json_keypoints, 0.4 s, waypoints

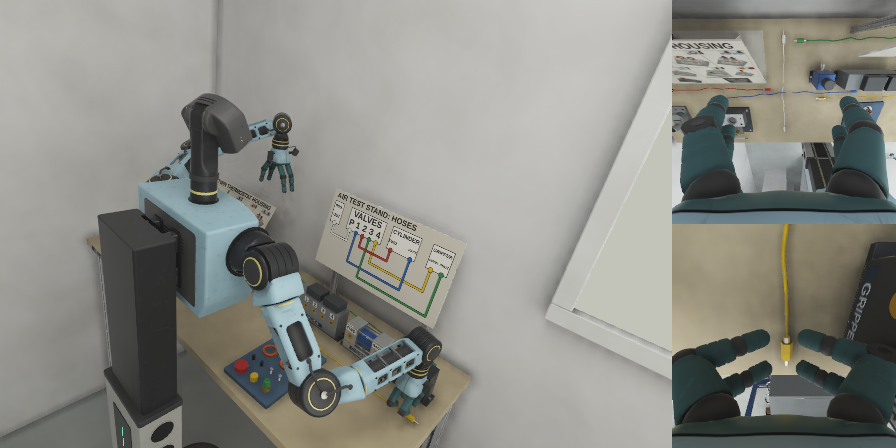R 369 -495 26, 0 0 -100, 100 2 0, 23, tips 19 -20 109, 19 20 108, -19 20 109, -19 -20 108. L 504 262 406, 0 0 -100, 0 -100 0, 112, tips 19 66 131, 19 -66 131, -19 -66 131, -19 66 131. Base. Camera -400 -767 856, 72 57 -39, 66 -73 15
{"right": {"points": [369.0, -495.1, 145.9, 347.4, -495.5, 25.9, 390.6, -494.8, 25.9], "thumb": [18.6, -19.7, 108.6], "index": [18.6, 19.7, 108.5], "middle": [-18.6, 19.8, 108.8], "ring": [-18.6, -20.0, 108.4]}, "left": {"points": [504.1, 261.9, 525.8, 503.9, 196.1, 405.8, 503.9, 327.8, 405.8], "thumb": [18.6, 66.1, 131.0], "index": [18.6, -66.1, 131.0], "middle": [-18.6, -66.1, 131.0], "ring": [-18.6, 66.2, 131.0]}, "base": [0.0, 0.0, 0.000]}

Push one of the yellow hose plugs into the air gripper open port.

{"right": {"points": [370.1, -495.4, 135.1, 348.4, -495.9, 15.1, 392.0, -495.2, 15.1], "thumb": [18.6, -19.9, 109.7], "index": [18.6, 20.0, 109.4], "middle": [-18.6, 20.0, 109.8], "ring": [-18.6, -20.3, 109.4]}, "left": {"points": [504.0, 262.2, 525.8, 503.9, 196.1, 405.9, 503.9, 327.8, 405.7]}, "base": [-0.2, 0.1, 0.000]}
